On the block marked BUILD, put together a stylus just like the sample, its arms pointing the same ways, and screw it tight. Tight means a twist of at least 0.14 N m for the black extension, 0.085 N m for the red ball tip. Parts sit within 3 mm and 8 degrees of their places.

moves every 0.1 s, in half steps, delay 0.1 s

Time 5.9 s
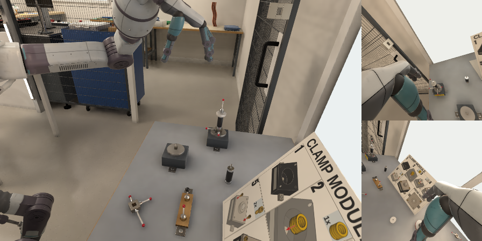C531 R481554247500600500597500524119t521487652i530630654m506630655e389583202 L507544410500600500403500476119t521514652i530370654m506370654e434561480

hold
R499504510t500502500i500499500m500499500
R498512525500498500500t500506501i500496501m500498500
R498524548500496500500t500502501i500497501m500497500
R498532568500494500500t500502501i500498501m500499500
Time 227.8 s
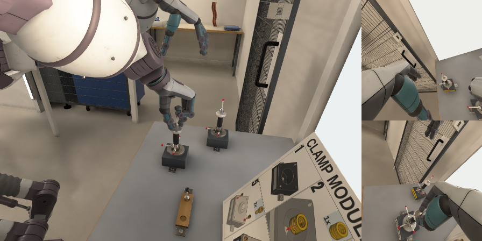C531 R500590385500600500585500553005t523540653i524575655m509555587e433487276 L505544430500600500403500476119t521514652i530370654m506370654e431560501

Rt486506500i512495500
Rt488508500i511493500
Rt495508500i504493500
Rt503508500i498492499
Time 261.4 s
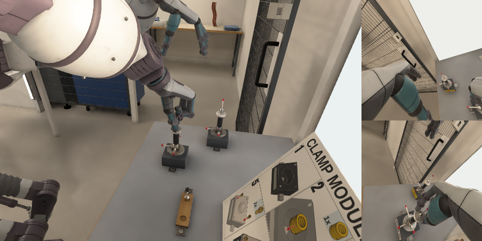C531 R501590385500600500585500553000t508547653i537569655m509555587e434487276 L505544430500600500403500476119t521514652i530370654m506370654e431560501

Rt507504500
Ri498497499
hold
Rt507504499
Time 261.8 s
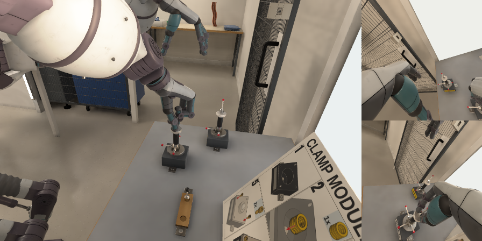C531 R501590385500600500585500553000t511548653i534566654m509555587e434487276 L505544430500600500403500476119t521514652i530370654m506370654e431560501

Ri498496498
Rt507504499
Ri498496498
Ri498496498
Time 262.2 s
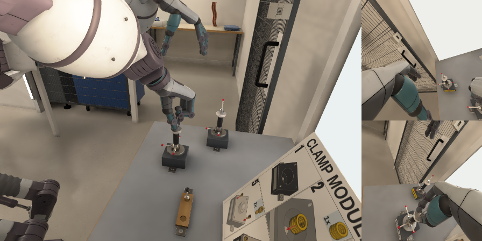C531 R501590385500600500585500553000t512547653i533567655m509555587e434487276 L505544430500600500403500476119t521514652i530370654m506370654e431560501

Rt500499500i500502500
Rt498498500i502504500
Rt497497500i503504500
Ri503502500
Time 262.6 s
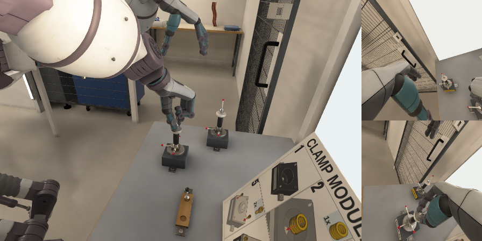C531 R501590385500600500585500553000t512546653i533570654m509555587e434487276 L505544430500600500403500476119t521514652i530370654m506370654e431560501

Rt497500500i503500500
Rt497502500i503498500
Rt497503500i503497500
Rt500504500i501497500
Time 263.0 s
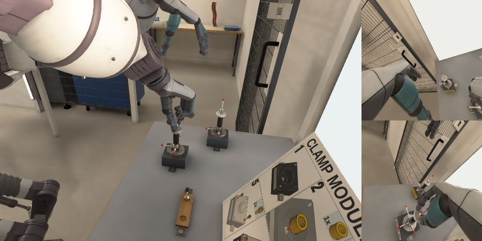C531 R501590385500600500585500553000t509544653i536572654m509555587e434487276 L505544430500600500403500476119t521514652i530370654m506370654e431560501

Rt504506499i497495499
Rt508508499i495492498
Rt508507499i495492498
Rt507504500i497496499
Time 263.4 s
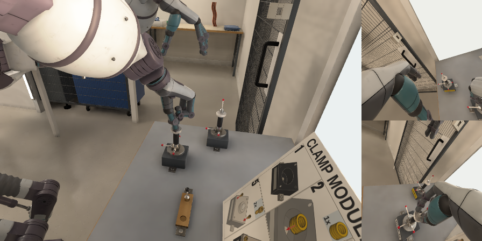C531 R501590385500600500585500553000t509550653i535566654m509555587e434487276 L505544430500600500403500476119t521514652i530370654m506370654e431560501

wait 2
Ri499496499
Rt507504500
hold
Ri498496498
Rt506504499
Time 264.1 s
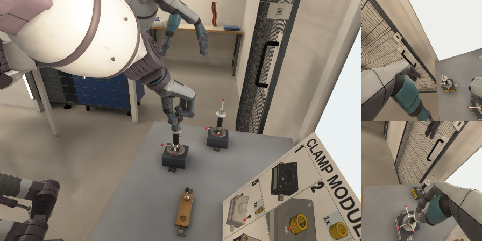C531 R501590385500600500585500553000t511549653i534567655m509555587e434487276 L505544430500600500403500476119t521514652i530370654m506370654e431560501

hold
Rt503504499i500497499
Rt499500500i503501500
Rt496498500i505503500
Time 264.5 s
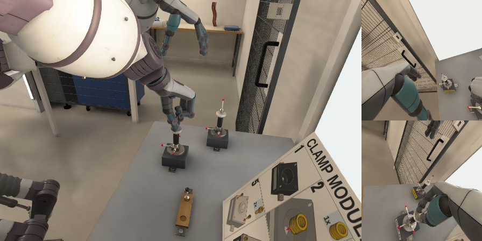C531 R501590385500600500585500553000t511548653i534567654m509555587e434487276 L505544430500600500403500476119t521514652i530370654m506370654e431560501

Rt498496500i502505500
Rt503494500i497507500
Rt509493500i492507500
Rt512494500i490506500
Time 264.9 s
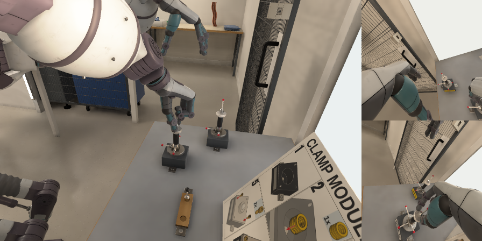C531 R501590385500600500585500553000t511544653i534573654m509555587e434487276 L505544430500600500403500476119t521514652i530370654m506370654e431560501

Rt499501500i501499500
Rt501499500i497501500m500499503
Rt504498500i495501500m500499506
hold
